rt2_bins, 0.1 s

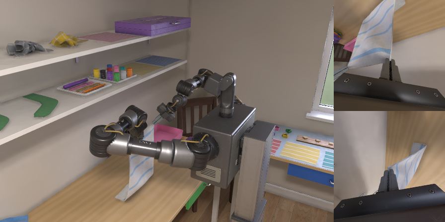R 537 -151 387, 63 31 -71, -64 -31 -70, 2. L 531 114 387, 58 -40 -71, 66 74 12, 3. Base. Camera -364 1251 1152, 47 -80 -38, -86 -51 2

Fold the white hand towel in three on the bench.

0 120 128 120 124 135 129 254 120 128 121 133 134 128 251 128 128 128
